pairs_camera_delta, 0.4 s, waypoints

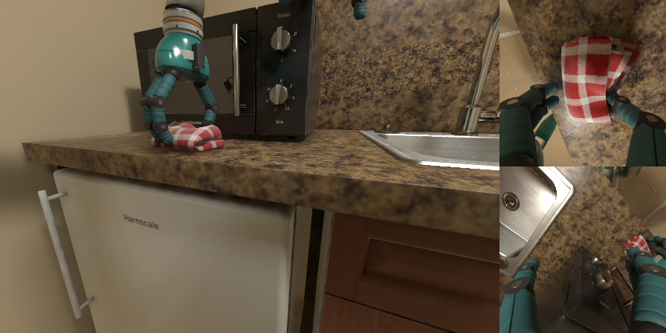R 127 -270 317, 0 97 26, -92 10 -38, 126, tips 0 -75 146, 12 74 147, -12 74 147. L -109 -58 340, -3 98 21, 59 -15 79, 71, tips 0 44 145, 12 -44 147, -12 -44 147. Camera 970, 0 -97 -26

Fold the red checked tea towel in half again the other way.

R: position x=+0 y=+0 z=+1 | L: position x=+2 y=+3 z=+5 rotation rx=-1.3 ry=-0.2 rz=+1.0 grip=-25 thumb thumb_x=+0 thumb_y=-8 thumb_z=+0 index index_x=+0 index_y=+10 index_z=+0 middle middle_x=+0 middle_y=+10 middle_z=+0
